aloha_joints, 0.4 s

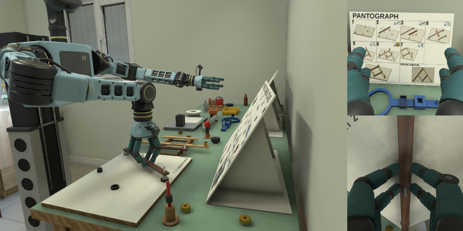R joints 76 47 -93 109 -103 82 17, 430 -164 27, -2 -1 -100, -69 -72 2, 12, tips 19 -13 130, 19 15 131, -19 14 131, -19 -14 131. L joints 27 77 -36 89 -145 -2 -47, 646 464 215, 98 -14 -12, -14 -99 0, 112, tips 19 66 131, 19 -66 131, -19 -66 131, -19 66 131. Torso joints 659. Base. Camera 701 -894 326, -22 95 -20, 98 21 -5
[0.472, 1.343, -0.634, 1.546, -2.533, -0.041, -0.812, 1.00, 0.019, 0.066, 0.131, 0.019, -0.066, 0.131, -0.019, -0.066, 0.131, -0.019, 0.066, 0.131, 1.333, 0.817, -1.628, 1.896, -1.791, 1.426, 0.296, 0.10, 0.019, -0.013, 0.130, 0.019, 0.015, 0.131, -0.019, 0.014, 0.131, -0.019, -0.014, 0.131, 0.659, 0.000, 0.000, 0.000]

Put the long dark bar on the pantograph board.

[0.471, 1.343, -0.632, 1.546, -2.533, -0.041, -0.812, 1.00, 0.019, 0.066, 0.131, 0.019, -0.066, 0.131, -0.019, -0.066, 0.131, -0.019, 0.066, 0.131, 1.336, 0.819, -1.624, 1.898, -1.785, 1.430, 0.293, 0.00, 0.019, 0.003, 0.123, 0.019, -0.014, 0.115, -0.019, -0.015, 0.114, -0.019, 0.014, 0.115, 0.659, 0.000, 0.000, 0.000]
